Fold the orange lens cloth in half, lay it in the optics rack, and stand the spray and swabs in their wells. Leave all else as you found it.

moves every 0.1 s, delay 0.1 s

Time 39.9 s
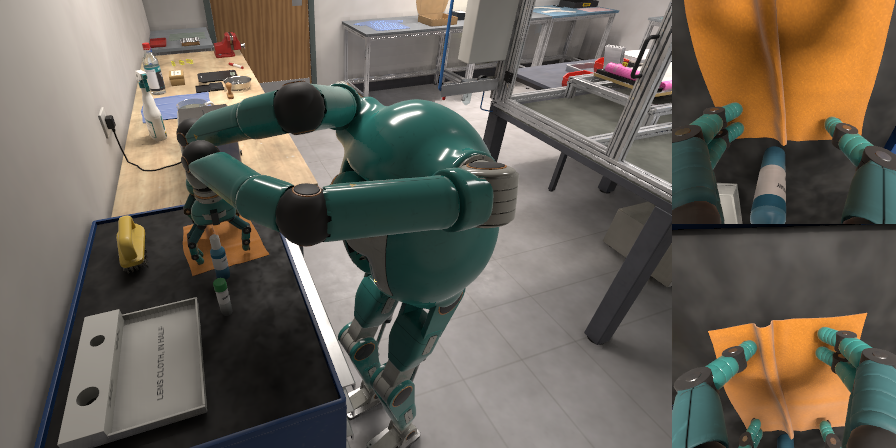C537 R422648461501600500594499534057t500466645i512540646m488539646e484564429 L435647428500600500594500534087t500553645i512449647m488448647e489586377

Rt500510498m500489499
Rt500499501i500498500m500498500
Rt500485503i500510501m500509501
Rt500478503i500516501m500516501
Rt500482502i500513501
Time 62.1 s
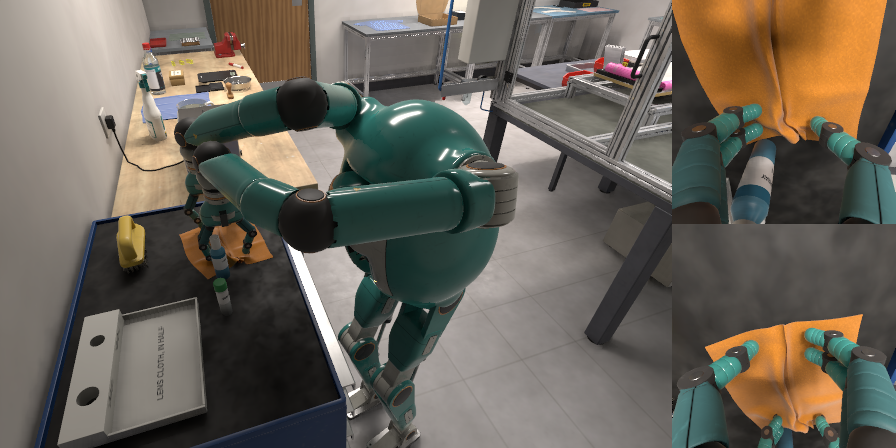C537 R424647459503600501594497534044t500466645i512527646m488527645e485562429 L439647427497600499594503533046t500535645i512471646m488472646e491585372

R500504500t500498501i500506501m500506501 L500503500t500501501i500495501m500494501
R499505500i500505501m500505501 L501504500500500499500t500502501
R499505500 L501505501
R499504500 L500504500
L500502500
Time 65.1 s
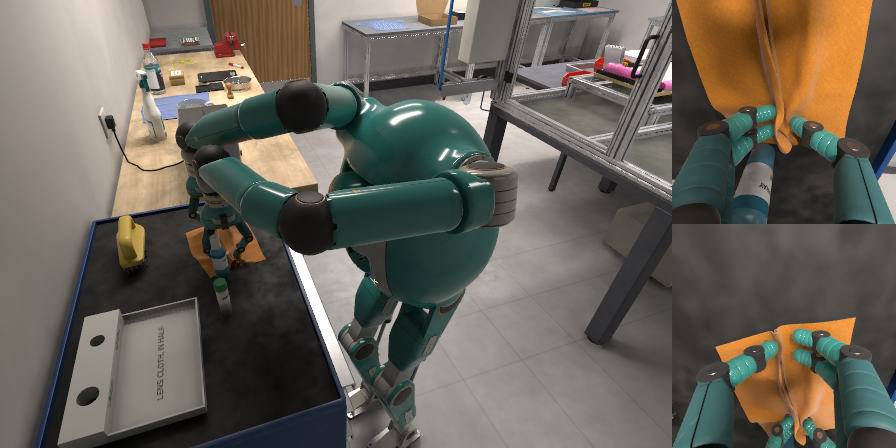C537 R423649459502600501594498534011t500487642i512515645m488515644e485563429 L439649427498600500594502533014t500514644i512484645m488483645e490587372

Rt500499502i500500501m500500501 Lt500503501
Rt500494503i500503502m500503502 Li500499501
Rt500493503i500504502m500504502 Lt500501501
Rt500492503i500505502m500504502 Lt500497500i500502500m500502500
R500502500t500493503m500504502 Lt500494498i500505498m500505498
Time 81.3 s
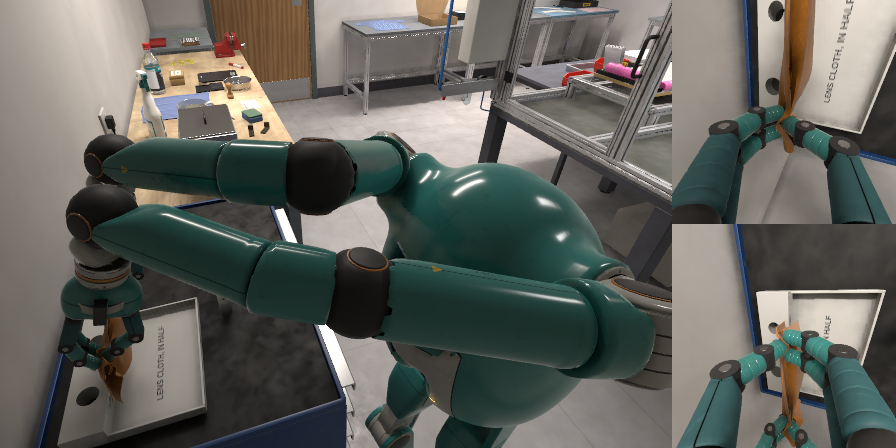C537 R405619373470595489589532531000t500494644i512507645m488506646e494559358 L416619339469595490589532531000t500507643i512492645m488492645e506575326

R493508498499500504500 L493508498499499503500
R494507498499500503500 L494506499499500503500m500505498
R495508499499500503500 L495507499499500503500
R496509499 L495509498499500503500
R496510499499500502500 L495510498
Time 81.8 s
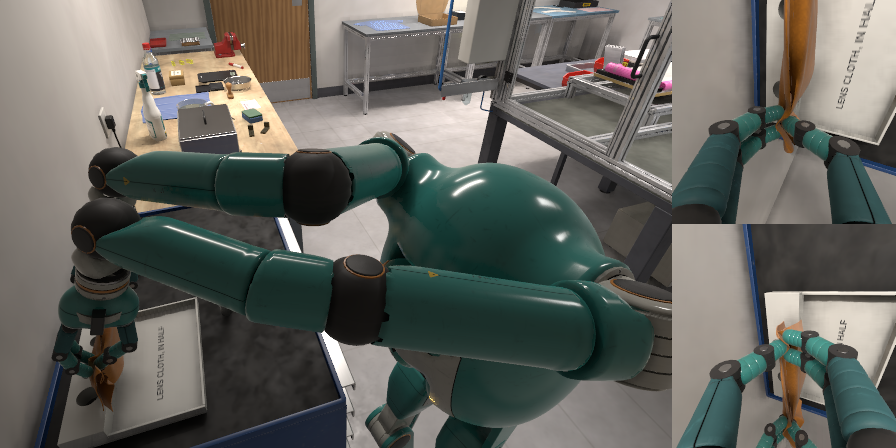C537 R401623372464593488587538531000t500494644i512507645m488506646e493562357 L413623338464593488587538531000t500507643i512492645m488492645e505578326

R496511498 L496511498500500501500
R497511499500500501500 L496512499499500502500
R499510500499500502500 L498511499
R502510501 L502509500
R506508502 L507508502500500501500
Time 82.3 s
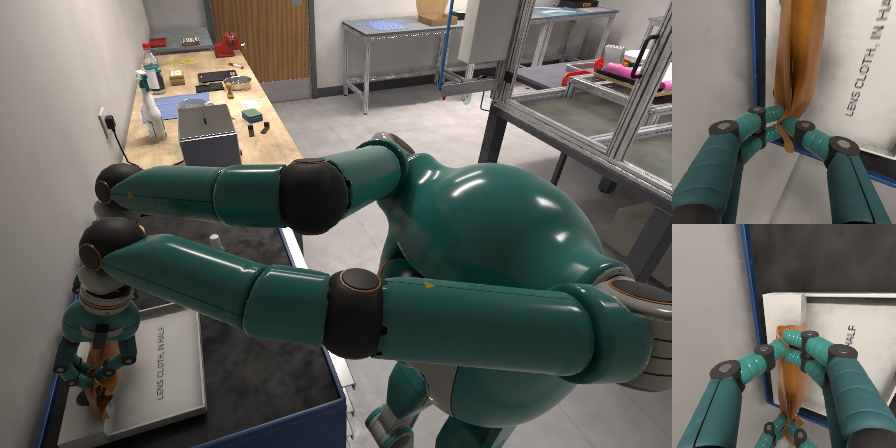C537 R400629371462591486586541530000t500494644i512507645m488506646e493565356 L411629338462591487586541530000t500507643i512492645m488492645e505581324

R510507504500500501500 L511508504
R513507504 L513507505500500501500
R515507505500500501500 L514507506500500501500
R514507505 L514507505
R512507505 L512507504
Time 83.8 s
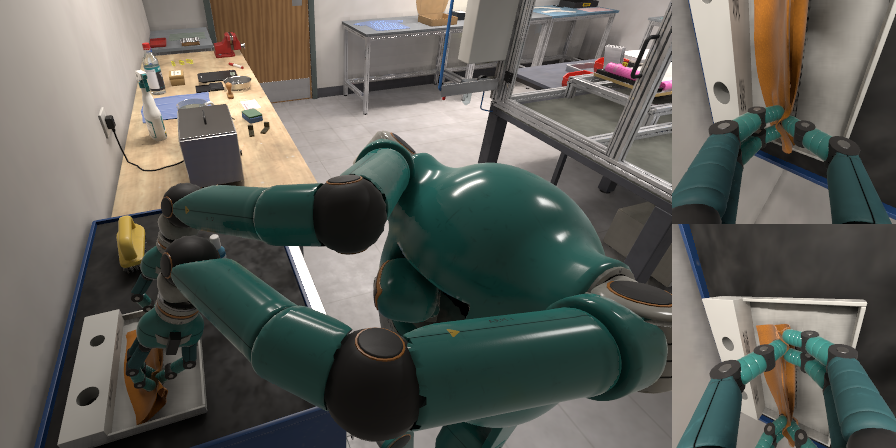C537 R417640378460591486585542530000t500494644i512507645m488506646e504568351 L429640344460591486585542530000t500507643i512492645m488492645e508580303

R506506502e502498500 L507506502
R506506502e501495501 L506505502
R505504502e501496501 L505505502500500499500
R505504502500500499500 L505504502
R504503502 L505503502500500499500
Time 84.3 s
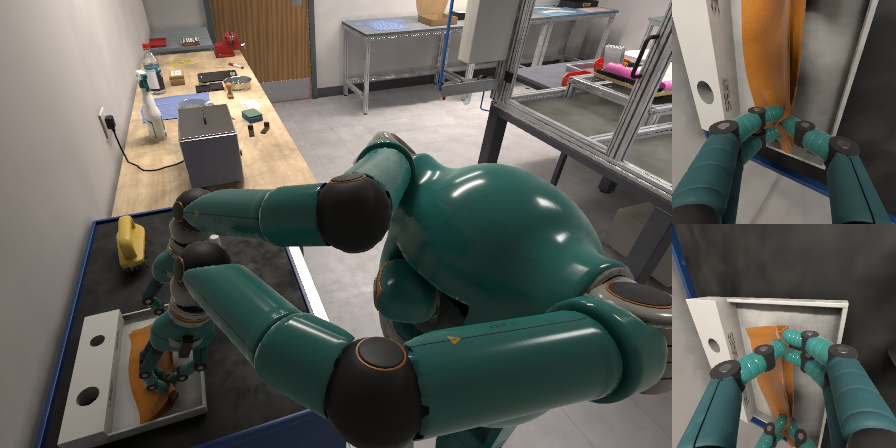C537 R421643379460591486585542530000t500494644i512507645m488506646e505567351 L432643345461591486586542530000t500507643i512492645m488492645e508581301

R504505502 L504504501
R503504501501500499500 L503504501
R502503501 L502503501
R501502500 L501502500
R501501500
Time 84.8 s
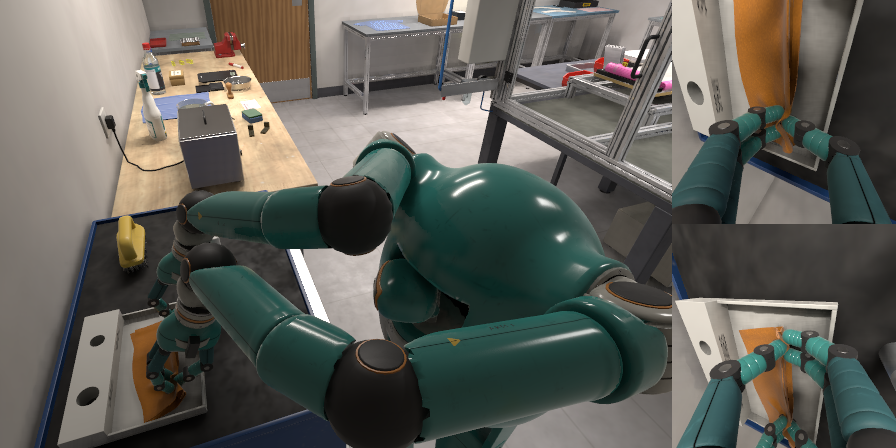C537 R422645379462591487586541531000t500494644i512507645m488506646e506568351 L434645346461591486586541530000t500507643i512492645m488492645e508581301

hold
hold
R500500500500500499500 L501500500501500499500
R500500500501500497500 L501500501501500498500
R501501501501500496500 L501501501501500498500
R501501501501500496500 L501501501501500498500
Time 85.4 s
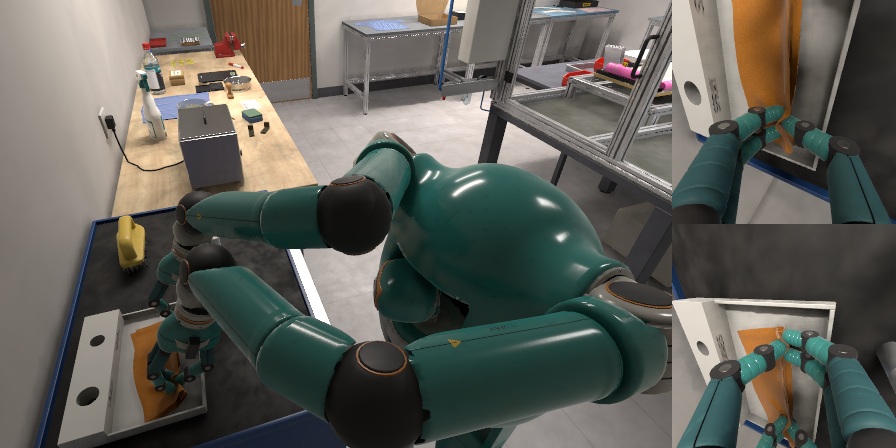C537 R423645379463592487587539531000t500494644i512507645m488506646e505568351 L434645346463592487587540531000t500507643i512492645m488492645e508581301

R500500500502500496500 L500500500501500498500
R500500500502500495500 L500500500500500497500
R500501500502500495500 L501501501501500497500
R500500500502500495500 L500500501501500498500
R500500500501500496500t500503499i500497499m500497499 L500500499500500498500t500497499i500503499m500503499
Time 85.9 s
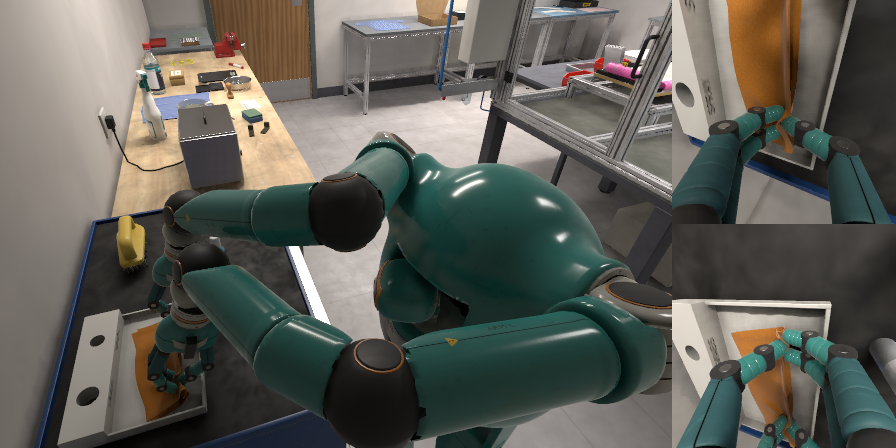C537 R423646380472595490590530532000t500494644i512507645m488506646e503567352 L435646346467594489588535531000t500507643i512492645m488492645e508582302

R500500500501500497500t500497500i500502500m500502500 L500500500t500504501i500497501m500497501
R500500500501500498500t500489502i500509501m500509501 L500500500501500499500t500510502i500492501m500492501
R500499500501500498500t500492502i500506501m500507501 L500499500t500509502i500493501m500493501
R500499500500500497500t500489501i500510501m500511501 Lt500510501i500491501m500491501
R499498500500500497500t500495500i500504500m500505500 L500498500500500499500t500505500i500496500m500496500
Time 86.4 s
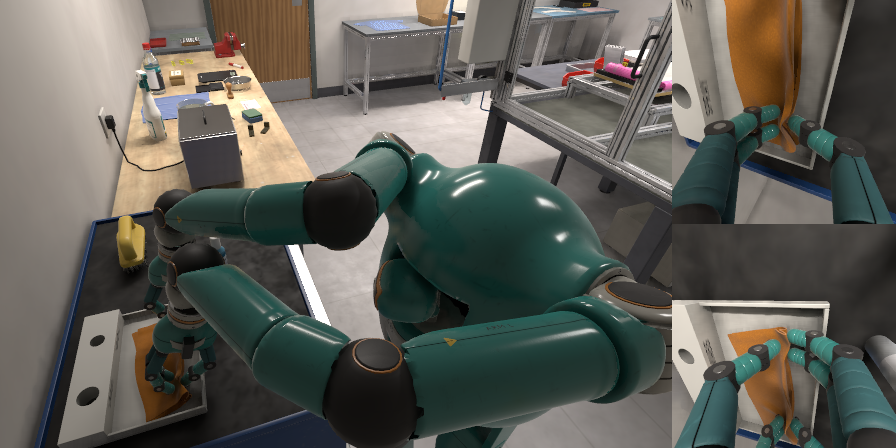C537 R423645380477597492591524533009t500487645i512512646m488512646e501567352 L435646346469595490589532532011t500514645i512487646m488487646e508582302

R499495500501500498500t500493500i500507500m500507500 L500495500500500498500t500506500i500494500m500494500
R500491500501500497500t500496500i500504500m500503500 L501492501501500498500
R501488499501500497500t500495500i500506500m500505500 L501489501501500498500t500505500i500495500m500495500
R501488500501500497500t500496500m500504500 L501488499501500498500i500496500m500496500
R501488501501500497500t500494500i500506500m500506500 L501488500501500497500t500505500i500495500m500495500
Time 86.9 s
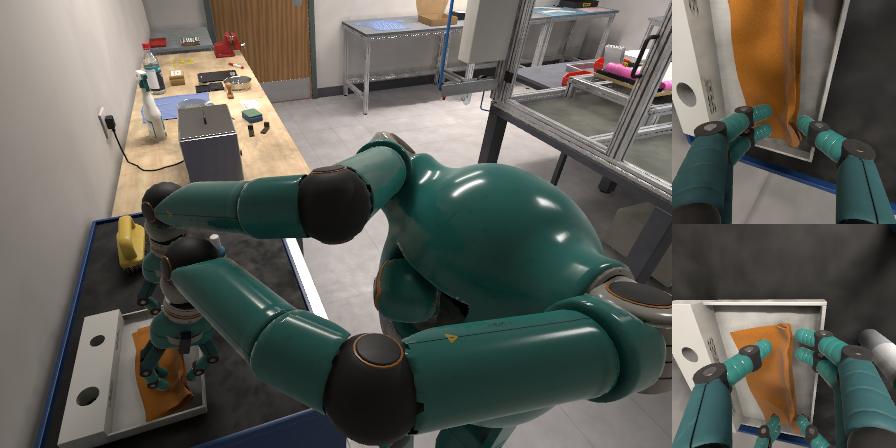C537 R423642379483598493593519533026t500478645i512521646m488521647e499565353 L435642346472596490590530532027t500523645i512479647m488479646e508581303

R501488501501500497500t500496500m500504500 L500488500501500497500i500496500m500496500
R500487500501500498500t500495500i500506500m500506500 L500488501501500497500t500505500i500494500m500495500
R500488500501500498500 L501488501501500497500i500496500m500496500
R500488500501500498500t500495500i500505500m500505500 L501488500501500497500t500505500i500495500m500495500
R500489500501500498500m500504500 L500489500501500498500m500496500
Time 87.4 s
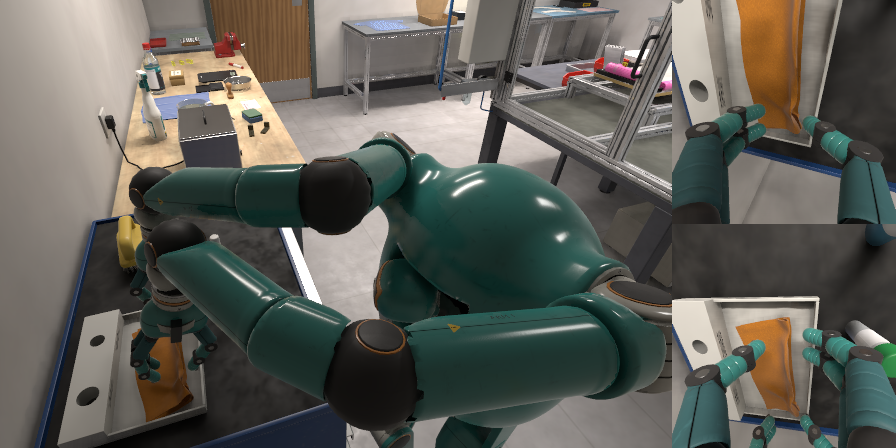C537 R424635380487599495593514533041t500471645i512528646m488528647e499563354 L436636346477597492592524532040t500529645i512472647m488472646e508578305

R501491500501500498500t500496500i500504500m500504500e499493504 L500490500500500498500t500504500i500496500m500496500
R501493500 L501492500500500498500
R500495500500500499500 L500495500
hold
hold
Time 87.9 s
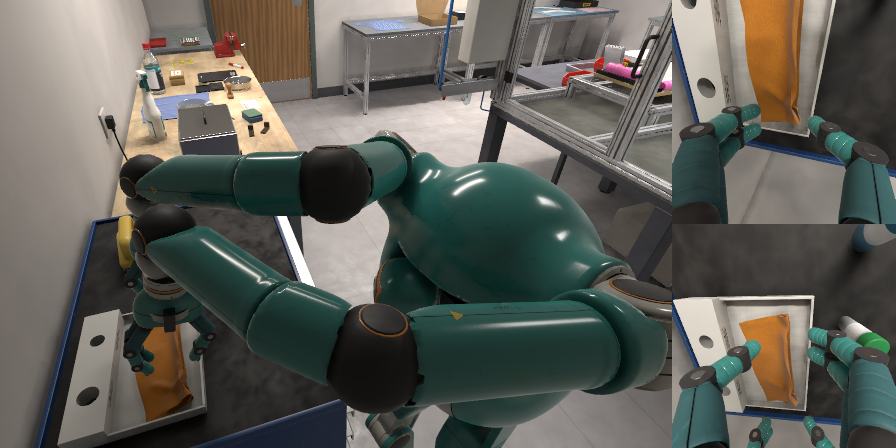C537 R424631380490599496594510533050t500466645i512533646m488533647e499560356 L436631346481598493592521532049t500534645i512467647m488467646e508576307

R500500500
Rm500499500
R500502499500500499500t500504500i500497500m500497500 L500502500501500499500t500496500i500503500m500503500
R499505499501500498500t500503500 L499504500501500498500t500497500
R498507499501500497500t500505500i500495500m500496500 L498506500501500497500t500499500i500501500m500501500
R498508498501500497500i500498500 L498507500501500496500t500495499i500504499m500504499
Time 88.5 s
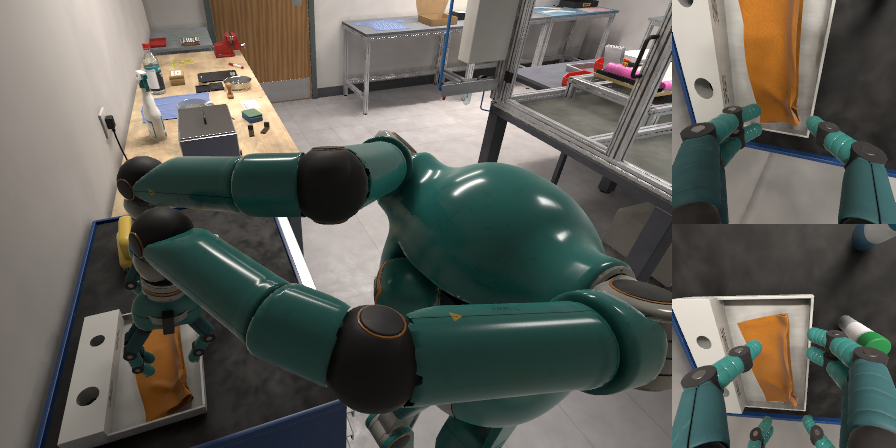C537 R424632380492600497594509533046t500468645i512531646m488531647e498561356 L436632346482598494593519533046t500532645i512469647m488469647e508577307

R498508498501500497500t500503500i500497500m500497500 L499508500502500496500t500495500i500505500m500505500
R498509498502500496500t500505500i500495500m500495500 L499508500502500496500t500492500i500509500m500508500
R499510498502500495500t500505500m500495500 L499508500501500495500t500496500i500504500m500504500
R499510499502500495500t500508500i500492500m500491500 L498509500501500495500t500496500i500507500m500507500
R499510500501500496500t500505500m500495500 L498510500502500495500t500496500m500504500
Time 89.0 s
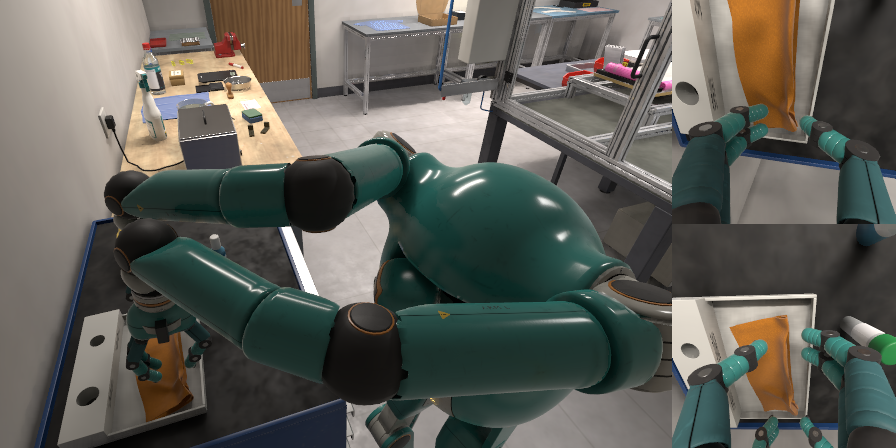C537 R423636379499600500594501533034t500474645i512526646m488525647e494564356 L435636346490599497594510533031t500525645i512476646m488476646e506580312

R499510500501500496500t500505500m500495500e492511499 L499511500502500495500t500496500m500504500
R499510499501500496500t500504500i500495500m500495500e493514498 L500510500501501496500t500496500i500505500m500504500
R500510499501500497500t500502500i500499500m500498500e495514498 L500510500501500497500t500496500m500504500
R499508500501500498500t500505498i500496499m500496498 L499508500t500498500i500502500m500501500
R500509500501500498500t500501500i500499500m500498500 L500509500500500499500t500494498i500504499m500504499
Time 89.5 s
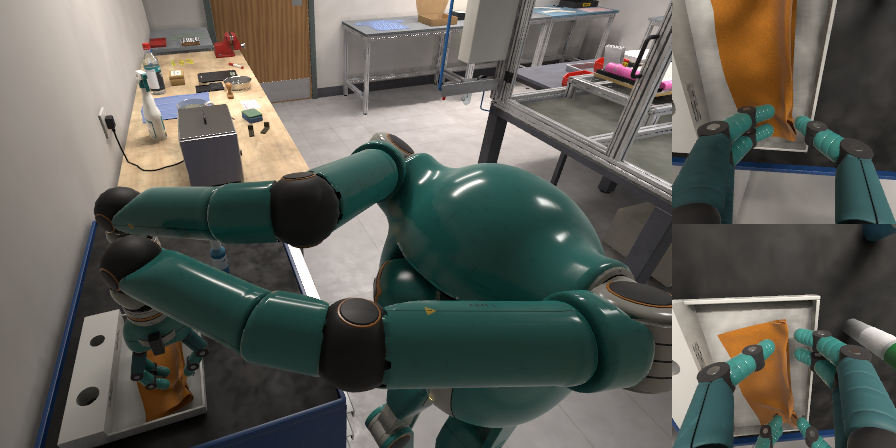C537 R423642378507600502594493533019t500482645i512518646m488517647e490570356 L435641346499600500594501533019t500519645i512483647m488482646e505585317

R500509500501500498500t500505499i500496499m500496499 L500509500500500498500t500499500i500501500m500501500
R499507500501500498500t500507497i500494498m500494498 L499508500501500498500t500496499i500504499m500504499
R500507500500500498500t500498501i500500501m500501501 L499506500t500501500i500501500m500500501
R500505500500500498500m500503501 L500505501t500502501i500499501
R500502500t500495502 Lt500502501i500498501
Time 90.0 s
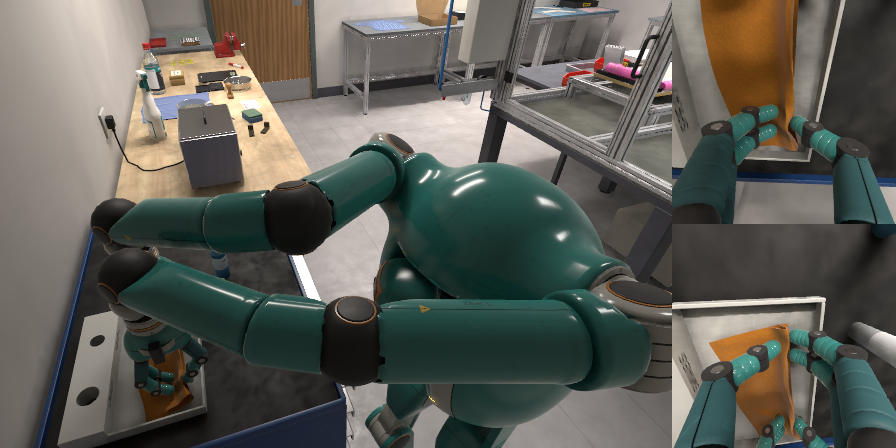C537 R423646378511599504594489533008t500488643i512514645m488513645e487573357 L435646346501600501594498533012t500515644i512486646m488485646e504588320

Ri500501500
Rt500497501 L500500500500500499500i500499500
Rt500497501
Rt500496501 L499500500500500500500
hold
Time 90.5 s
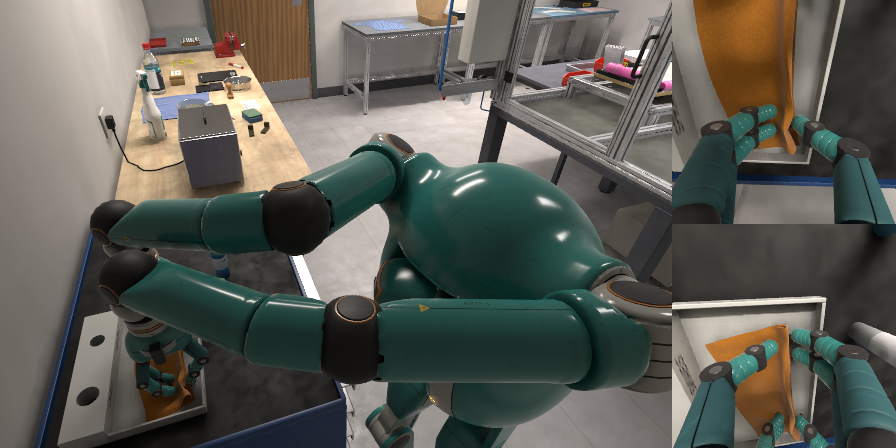C537 R423646379511599504594488533014t500485645i512516646m488516646e487573357 L435646346502600501594498533016t500517645i512484647m488484647e504588321

Rt500496502
R499503500t500496502 L500501500
R499504500 L500502500
R500505500t500495502
R500506500 L500503499
Rt500494502
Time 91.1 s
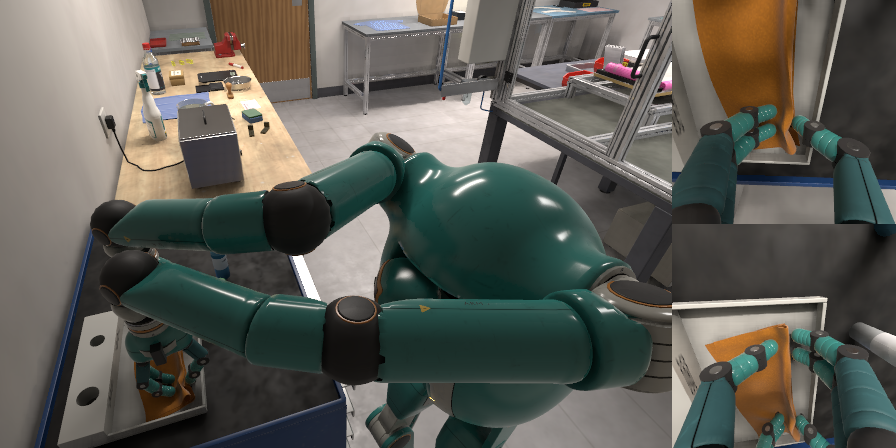C537 R423647378511599504594489533014t500485645i512516646m488516646e487573357 L435647346501600501594498533015t500517645i512484647m488484647e504588321

hold
Rt500493503
Rt500492503
L499502500i500499500
Rt500491503 Lm500499500
R500504500t500494502 L500501500
R501504500t500501500i500498499m500498499 Lt500497499i500502500m500502500
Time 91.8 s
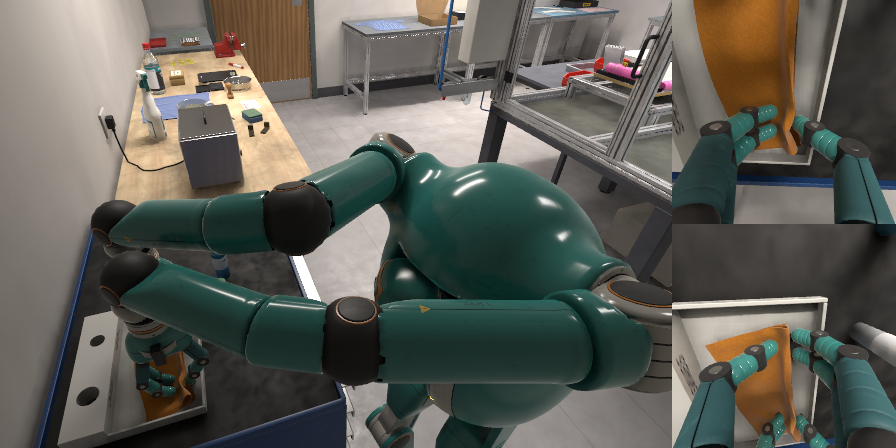C537 R423647378511599504594489533014t500485644i512516646m488516646e487573357 L435647346501600501594498533015t500517645i512485646m488485646e504589321

Rt500500501i500498500m500498500 L500500500t500498501i500501501m500501501
Rt500501500i500498499m500498499 Lt500497499i500501500m500501500
Rt500500502i500498501m500498501 Lt500493498i500505499m500505499
R502503501t500499501i500499500m500499500 L501501501t500489496i500508497m500508497
Rt500503499i500496499m500496499
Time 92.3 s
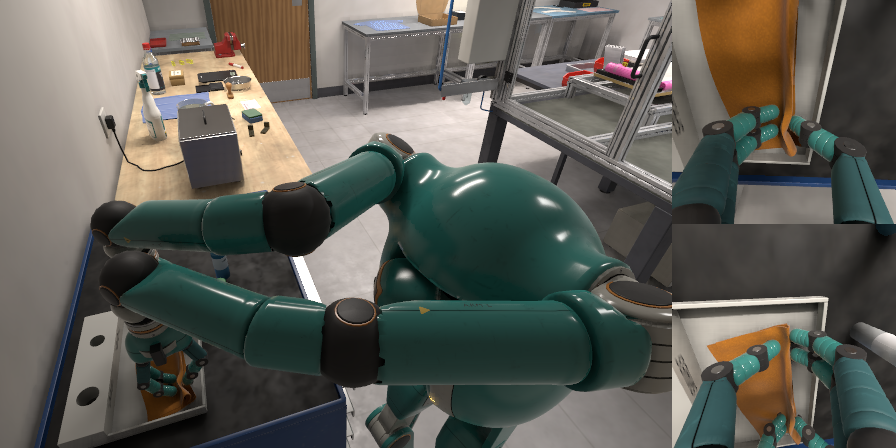C537 R423647378511599504594489533009t500488644i512514646m488514646e487573357 L435647346502600501594498533006t500511644i512488646m488488646e504588320

Rt500508497i500492497m500492497 Li500505498m500505498
L500500500i500504499m500504499
R501502501 L501500500
Rt500504499i500497499m500496499 Lt500496498
R501501500 Li500504499
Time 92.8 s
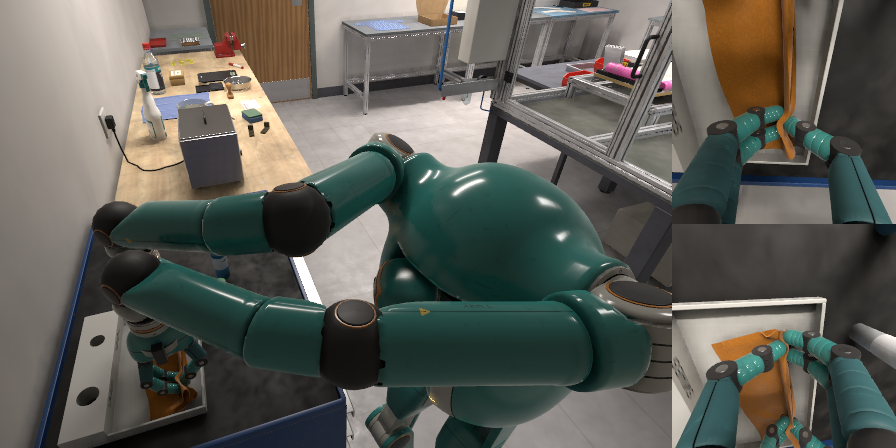C537 R423647379511599504594488533000t500494642i512507644m488509645e487574356 L435647347502600501594498533000t500507643i512492644m488492644e504588320

Ri500497499 Lm500504499
Rm500495499
Rt500504499
Ri500496499
Rm500495498
Rt500505498 L500501500i500504499
Ri500495499m500494498
hold
hold
Lt500495498
hold
hold
hold
Li500504498m500504499
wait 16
R500500500 L500499500
R500499500 L500498500
R500497500 L500496500
